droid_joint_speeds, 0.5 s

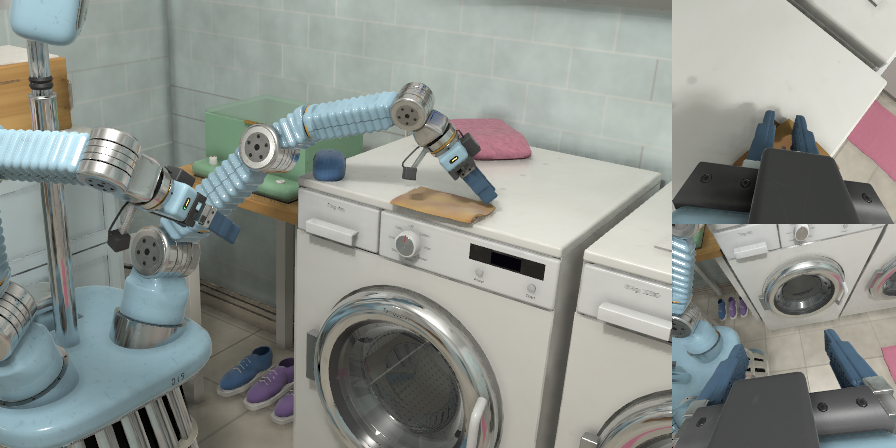R joints -26 12 -14 75 33 86 -78, 471 -60 77, 0 77 -64, 100 0 0, 94. L joints 3 31 -4 39 -36 66 23, 680 476 38, 56 40 -73, 57 -82 -2, 23. Torso joints 238. Camera 1328 -876 545, -56 75 -37, 80 61 3

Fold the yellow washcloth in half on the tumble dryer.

[0.00, 0.00, 0.00, 0.00, 0.00, 0.00, 0.00, 0.00, 0.02, 0.01, 0.01, -0.03, 0.03, 0.01, -0.02, 0.75, 0.000]
